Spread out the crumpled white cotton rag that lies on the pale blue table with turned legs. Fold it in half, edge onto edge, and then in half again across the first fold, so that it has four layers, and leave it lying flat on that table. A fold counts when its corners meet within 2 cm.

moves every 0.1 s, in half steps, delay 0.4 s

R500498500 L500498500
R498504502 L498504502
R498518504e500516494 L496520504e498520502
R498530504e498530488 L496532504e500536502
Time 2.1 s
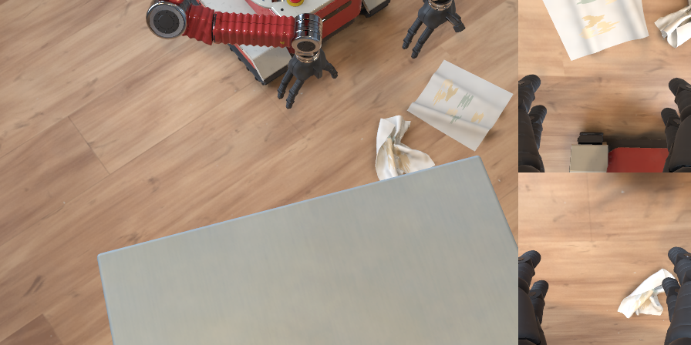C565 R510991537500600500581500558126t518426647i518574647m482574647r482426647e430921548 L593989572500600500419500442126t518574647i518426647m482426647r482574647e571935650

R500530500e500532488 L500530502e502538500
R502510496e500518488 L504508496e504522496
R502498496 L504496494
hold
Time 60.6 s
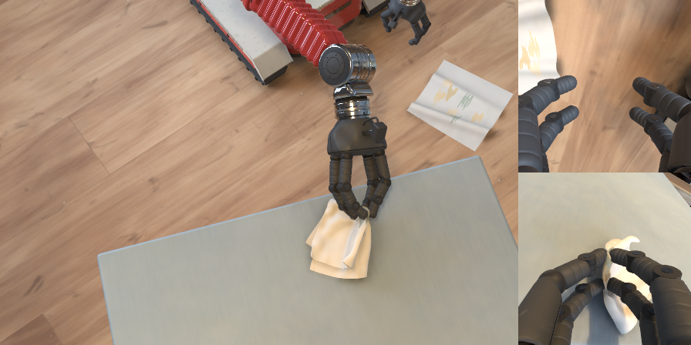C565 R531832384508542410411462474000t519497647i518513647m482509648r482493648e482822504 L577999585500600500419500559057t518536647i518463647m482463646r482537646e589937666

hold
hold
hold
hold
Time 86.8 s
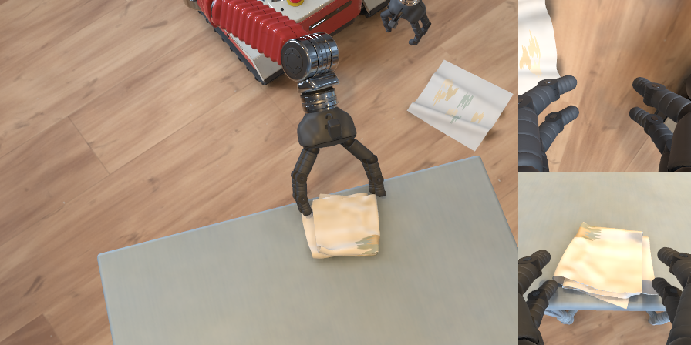C565 R521834390519555419404494473110t519437647i518563647m482562647r482437647e462826500 L577999585500600500419500559057t518536647i518463647m482463646r482537646e588937666

R498496502e496494504
hold
hold
hold
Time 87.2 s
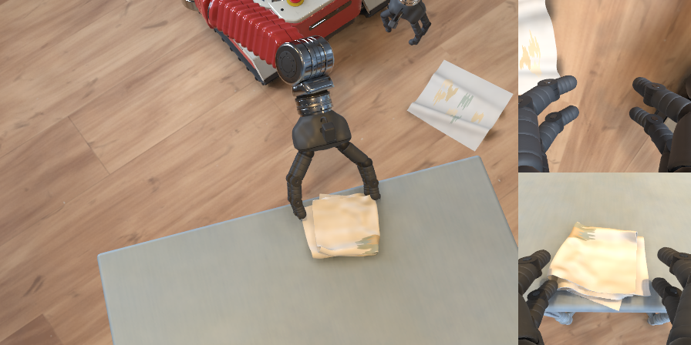C565 R519835389519555419404494473110t519437647i518563647m482562647r482437647e461826500 L577999585500600500419500559057t518536647i518463647m482463646r482537646e588937666

hold
hold
hold
R496496500
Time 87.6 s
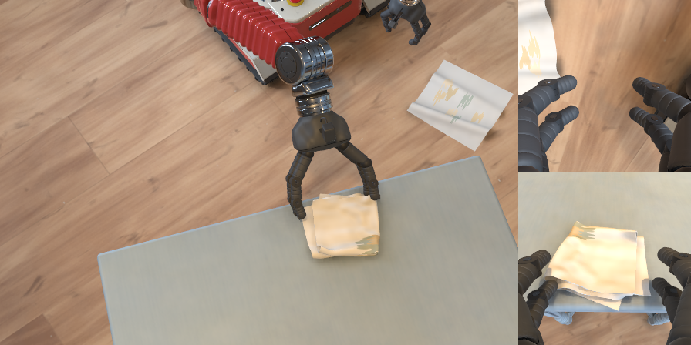C565 R519834389519555418404494473110t519437647i518563647m482562647r482437647e461826501 L577999585500600500419500559057t518536647i518463647m482463646r482537646e589937666

R494496500
R492496500
R492496500
R492496500
R492496500
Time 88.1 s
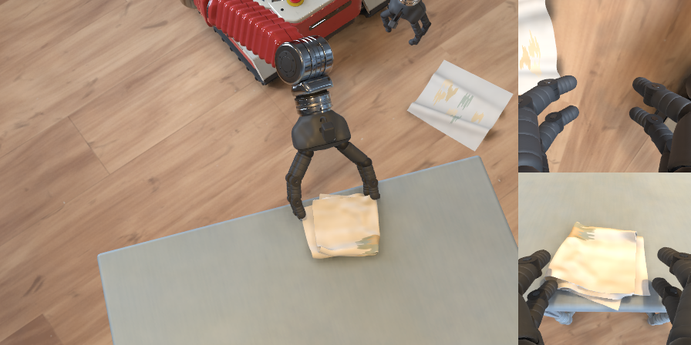C565 R518835389519555419404494474110t519437647i518563647m482562647r482437647e461826501 L577999585500600500419500559057t518536647i518463647m482463646r482537646e589937666

hold
hold
hold
R494496500
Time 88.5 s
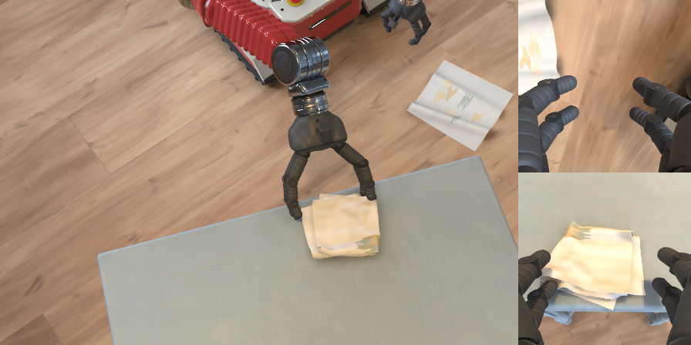C565 R517834389519555419404494473110t519437647i518563647m482562647r482437647e459826501 L577999585500600500419500559057t518536647i518463647m482463646r482537646e589937666

R490496500
R488494500
R488494500
R490496500
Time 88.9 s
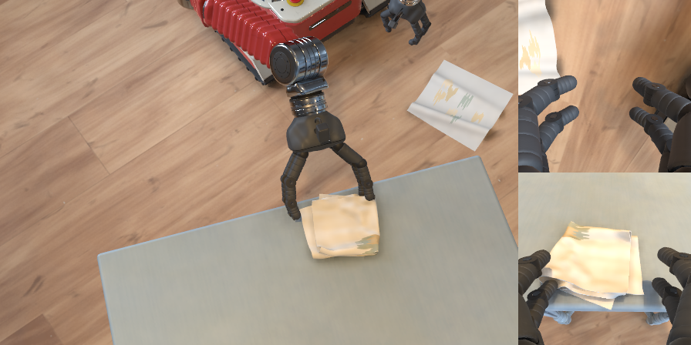C565 R516834389519555419404494473110t519437647i518563647m482562647r482437647e459826501 L577999585500600500419500559057t518536647i518463647m482463646r482537646e589937666

R490496500
R490496500
R488496500
R488496500
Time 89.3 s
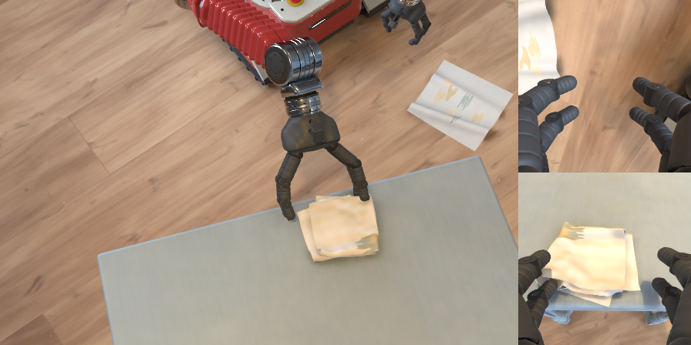C565 R514834389519555419404494474110t519437647i518563647m482562647r482437647e457826501 L577999585500600500419500559057t518536647i518463647m482463646r482537646e589937666

R490496500
R494496502
R498496502
hold
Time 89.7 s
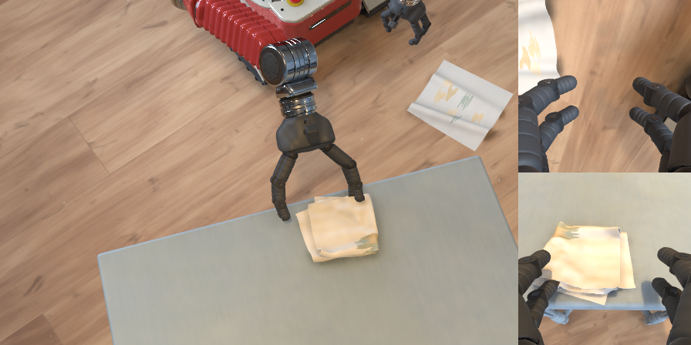C565 R512834388519555419404494473110t519437647i518563647m482562647r482437647e456826501 L577999585500600500419500559057t518536647i518463647m482463646r482537646e589937666

hold
R498490506
R496484512
R496480512
R496482510
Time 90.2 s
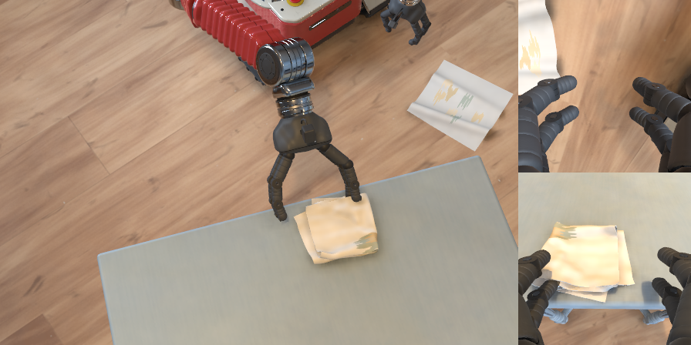C565 R511834388519555419404494473110t519437647i518563647m482562647r482437647e455826501 L577999585500600500419500559057t518536647i518463647m482463646r482537646e589937666

R498488506
hold
hold
R506496502500500498500t500502500i500499500r500501500
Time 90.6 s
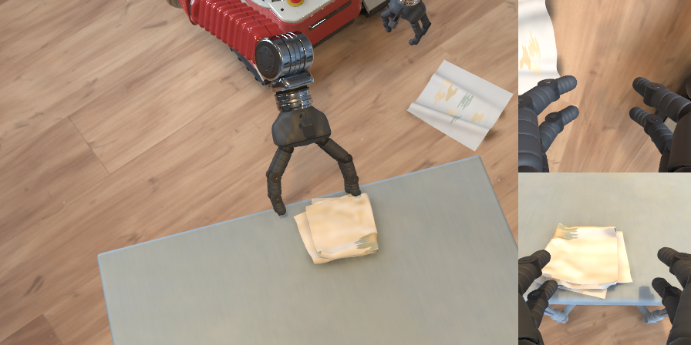C565 R511831391519555419404494473110t519437647i518563647m482562647r482437647e454825501 L577999585500600500419500559057t518536647i518463647m482463646r482537646e589937666

R512498504t500506500i500496500m500496500r500505500
R516498506500502496500t500509500i500492500m500493500r500508500
R516498506t500511500i500490500m500490500r500510500
R516496506500502498500i500489500m500489500r500511500
R514498504502502498500t500506500i500489500m500489500r500511500
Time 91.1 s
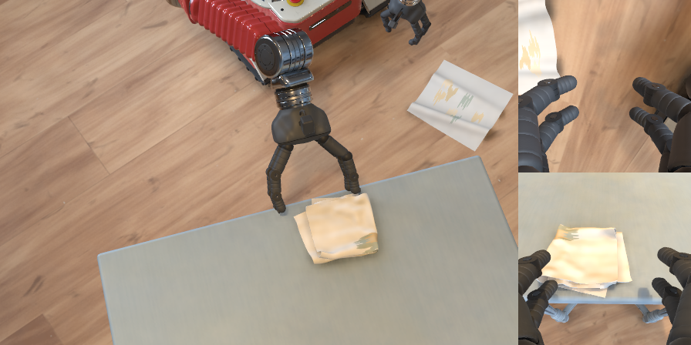C565 R512831391519555419404495474108t519438647i518562647m482562647r482438647e454825501 L577999585500600500419500559057t518536647i518463647m482463646r482537646e589937666

R510498504502502496500t500504500i500489500m500489500r500511500
R510498504t500505500i500489500m500489500r500512500
R510496506500502498500t500506500i500488500m500489500r500512500
R512496506t500508500i500495500m500495500r500505500
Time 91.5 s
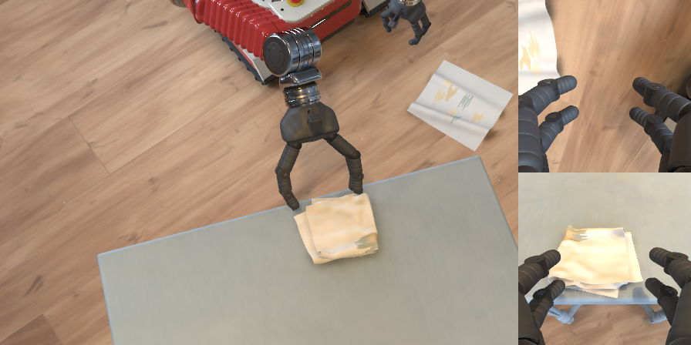C565 R515831391519555418403497475086t519449647i518551647m482551647r482449647e456825501 L577999585500600500419500559057t518536647i518463647m482463646r482537646e589937666

R510496504500502498500t500508500i500495500m500495500r500505500
R508498504t500509500i500497500m500496500
R504498502500500498500t500505500
R502496502t500501500i500499500m500499500
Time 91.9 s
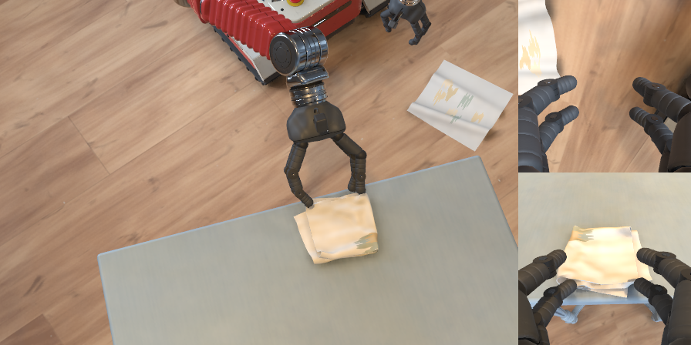C565 R518831392519555419403499476064t519457647i518537647m482537647r482464647e458825501 L577999585500600500419500559057t518536647i518463647m482463646r482537646e589937666

Rt500504499i500493499m500493499r500507499
Rt500502500i500499500m500499500r500501500
Rt500502500
hold
